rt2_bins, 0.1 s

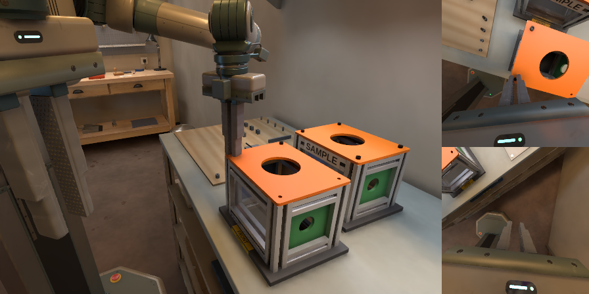R 467 -281 273, 0 0 -100, 0 -100 0, 20. L 527 81 185, 0 0 -100, 92 -39 0, 9. Base. Camera 671 -416 422, -30 86 -41, 95 32 -3

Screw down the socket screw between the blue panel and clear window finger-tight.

0 128 128 128 128 128 128 216 128 128 128 128 128 86 255 128 128 128
